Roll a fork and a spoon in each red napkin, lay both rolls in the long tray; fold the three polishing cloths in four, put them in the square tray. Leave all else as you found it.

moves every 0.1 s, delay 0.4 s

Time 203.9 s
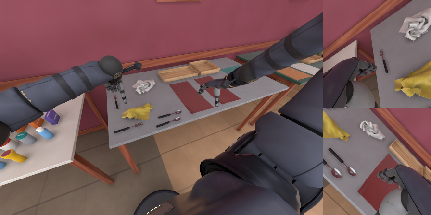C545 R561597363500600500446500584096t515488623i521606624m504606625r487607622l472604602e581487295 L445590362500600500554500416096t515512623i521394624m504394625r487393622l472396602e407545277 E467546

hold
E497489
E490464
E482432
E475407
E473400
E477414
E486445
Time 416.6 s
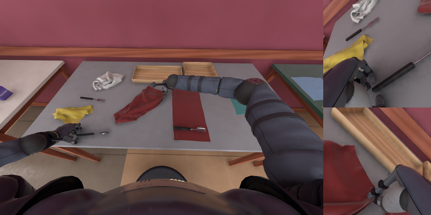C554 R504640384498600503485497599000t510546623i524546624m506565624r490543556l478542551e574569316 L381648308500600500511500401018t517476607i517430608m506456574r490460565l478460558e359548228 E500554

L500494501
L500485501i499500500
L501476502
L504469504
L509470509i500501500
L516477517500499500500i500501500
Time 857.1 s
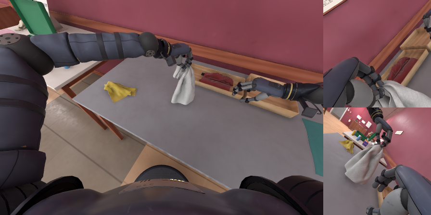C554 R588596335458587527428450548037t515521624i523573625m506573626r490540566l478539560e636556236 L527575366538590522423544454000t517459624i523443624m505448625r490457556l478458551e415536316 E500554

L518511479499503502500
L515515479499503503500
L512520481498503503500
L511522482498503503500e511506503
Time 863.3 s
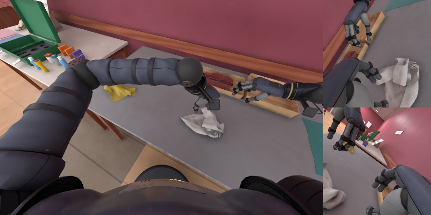C554 R588595335458587527428450548037t515521624i523573625m506573626r490540566l478539560e636556235 L540594317500600500407500464042t515482624i523425625m506424625r490460566l478460559e438555321 E500554

R473499506497504496500m500503500 L467501513500492500500
R469498507497505496500 L460502515500491500500
R468498508497506496500 L458503517500490500500
R468499507497506496500 L459503516500490500500
R469498507497505496500 L460502516500490501500e464497489
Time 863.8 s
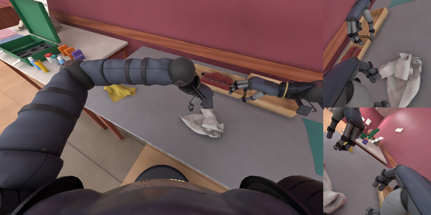C554 R582595336461588526428453551043t515518624i523575625m506576625r490540566l478539560e635555237 L534594319500600500409500458044t515483624i523424625m506424625r490460566l478460559e433555321 E500554

R469498507497505496500 L460502517500490501500
R468498507497506496500 L459502517500490500500
R468499507496506496500 L459503516500490500500
R468499507496506496500 L459503516500490500500
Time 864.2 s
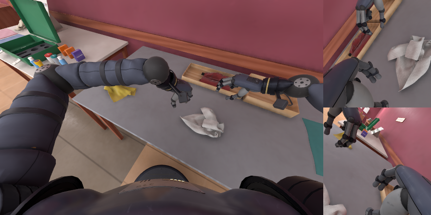C554 R569595339469592525430461559044t515517624i523576625m506577625r490540566l478539560e636552243 L516595326500600500417500445044t515483624i523424625m506424625r490460566l478460559e416557317 E500554

R468499508497506496500 L458503516500490501500
R468499508497505496500 L459503516500490501500
R469500507497505497500 L460503516500489500500e473497479
R469502505497505497500 L460505516500489500500
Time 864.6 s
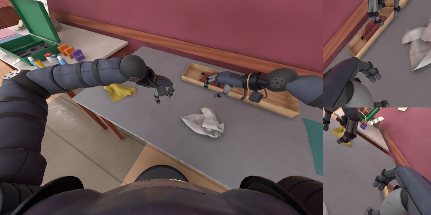C554 R555594343477595521433469567044t515517624i523576625m506577625r490540566l478539560e634546255 L497596334500600500426500432044t515483624i523424625m506424625r490460566l478460559e401557311 E500554

R469504504497505498500 L460508516500488501500
R469504505497504498500 L460510516500487500500
R469504505497504498500 L460510515500487500500
R468504505496504498500 L459510515500488500500
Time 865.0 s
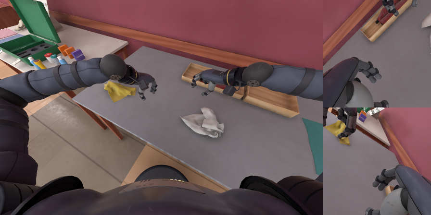C554 R541595346484597518436476573044t515517624i523576625m506577625r490540566l478539560e628539270 L479598341500600500438500421044t515483624i523424625m506424625r490460566l478460559e387557301 E500554

R468503505497504498500 L460510515501488500500
R468503505497504498500 L460510515501487500500
R469504504497504498500 L460510515500487501500e489499484
R470504505497504497500 L461511515500488501500e491499486
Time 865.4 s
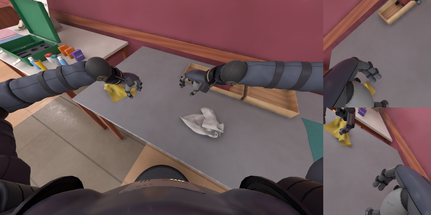C554 R527597348489598514440482578044t515517624i523576625m506577625r490540566l478539560e619536285 L461603348500600500455500411044t515483624i523424625m506424625r490460566l478460559e378559292 E500554

R469504505497504497500 L462513515501489500500e492500487
R468504504497504498500e465495522 L464520515500490500500
R470504504497504498500 L468523514500492500500
R477503504498503498500 L477521509500495500500
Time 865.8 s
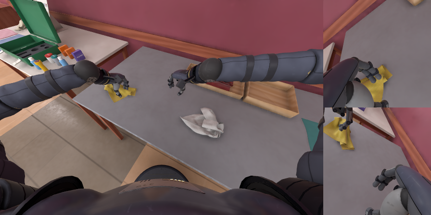C554 R513599350493599510445488583044t515517624i523576625m506577625r490540566l478539560e607535299 L443608355500600500473500404044t515483624i523424625m506424625r490460566l478460559e372560284 E500554

R485502502499502499500 L486514506501497500500
R494500501 L494506503
hold
hold
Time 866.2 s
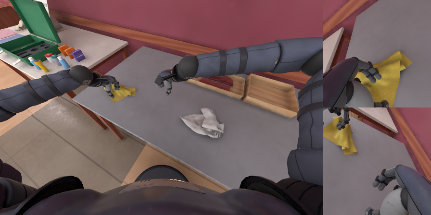C554 R500601352497600505450494586044t515517624i523576625m506577625r490540566l478539560e592533309 L428616362500600500486500401044t515483624i523424625m506423625r490460566l478460559e369561279 E500554

hold
L500504500
L499508500
L500512501
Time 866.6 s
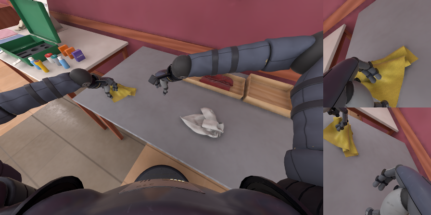C554 R497601353498600504451495587044t515517624i523576625m506577625r490540566l478539560e587533311 L425619363500600501488501401044t515483624i523424625m506423625r490460566l478460559e369562278 E500554

L501514502
L500515502
L500514501
L500511501
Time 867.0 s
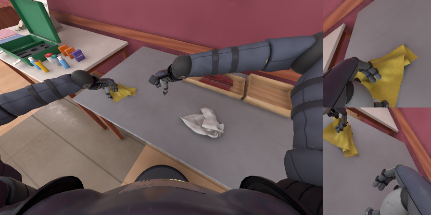C554 R497601352498600504451495587044t515517624i523576625m506577625r490540566l478539560e587533311 L425621363500600501488501401044t515483624i523424625m506423625r490460566l478460559e369562278 E500554

L500507500
hold
hold
L500502501t501498500i500501500m500501500
